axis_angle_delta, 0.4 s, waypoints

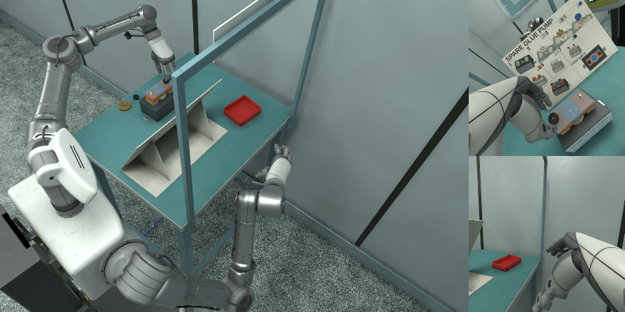R 645 -168 164, 34 63 -70, 89 2 45, 104, tips 9 -10 133, 25 112 135, 7 113 135, -11 113 131. L 668 419 161, 0 0 -100, 2 100 0, 40, tips 14 -22 134, 26 -77 135, 7 -80 134, -11 -43 68. Base. Camera -20 -591 1220, 45 39 -80, 70 -71 5

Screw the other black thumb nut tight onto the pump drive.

right position: -0.1 0.1 0.1; thumb: 0.0 0.0 0.0; index: 0.0 0.0 0.0; ring: 0.0 0.0 0.0
left position: -2.9 3.8 0.0; rotation: 0.00 -0.01 1.00 34.1; gripper: 3.6; thumb: 0.0 -0.3 0.0; index: 0.0 0.0 0.0; middle: 0.0 0.3 0.1; ring: 0.0 -0.1 0.3
base: 0.0 0.0 -0.1
